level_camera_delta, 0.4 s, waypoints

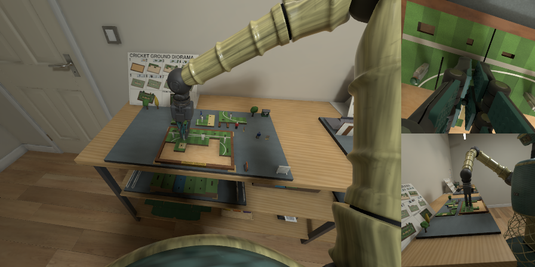R -71 448 507, 0 100 0, 99 0 -12, 6. Base. Head -7 42. Camera 511, 0 67 74, 100 0 0

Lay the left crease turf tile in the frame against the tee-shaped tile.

R500500500500500500515 B500500500 E500500
